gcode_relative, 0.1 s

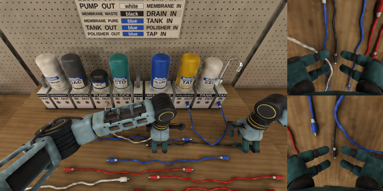R 392 -388 39, 0 0 -100, 100 0 0, 21, tips 19 -19 109, 19 18 109, -19 19 109, -19 -18 109. L 392 -59 39, 1 0 -100, -100 0 -1, 21, tips 19 18 109, 19 -19 109, -19 -18 109, -19 18 109. Base. Head 0 45. Camera 135 -2 568, 71 0 -71, 0 -100 0

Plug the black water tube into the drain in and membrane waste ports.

T1 G91 G1 X-1.0 Y1.0 Z-2.0 A0.0 B0.0 C0.0 S21.2
T2 G91 G1 X-1.1 Y0.0 Z-3.0 A0.0 B0.0 C0.0 S20.8
